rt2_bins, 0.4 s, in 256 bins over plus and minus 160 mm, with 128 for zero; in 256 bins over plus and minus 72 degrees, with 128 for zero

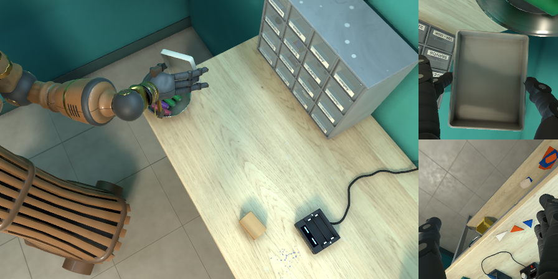R 700 -237 1114, 0 0 -100, 0 100 0, 126, tips 0 -75 145, 23 74 147, 0 74 147, -23 74 147. L 442 443 1011, 25 84 -48, -97 18 -18, 93, tips 0 58 145, 23 -84 143, 0 -53 147, -23 -78 145. Camera 694 -69 1825, -13 37 -92, 96 26 -3

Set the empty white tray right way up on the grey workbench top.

0 129 130 128 128 128 128 0 128 128 128 128 128 128 128 128 128 128 128 128 152 132 136 105 119 145 97 128 128 128 128 128 128 128 128 128 128 128 128
